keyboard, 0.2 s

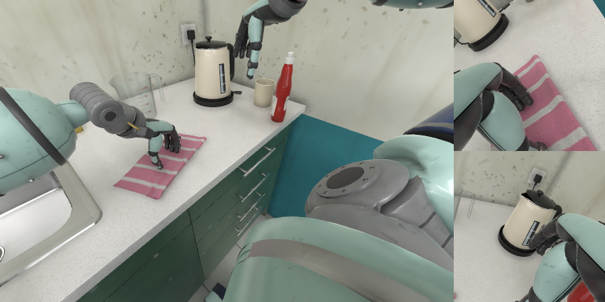R 42 112 460, -21 97 14, -22 -18 96, 87, tips 15 -4 124, 21 98 126, 4 98 125, -13 98 122. L -157 330 369, 1 100 0, -36 0 -93, 54, tips 15 -12 124, 21 -81 125, 4 -81 125, -12 -82 122. Camera 348, 1 64 77, 100 -1 0

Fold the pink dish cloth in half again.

L> f6 w1
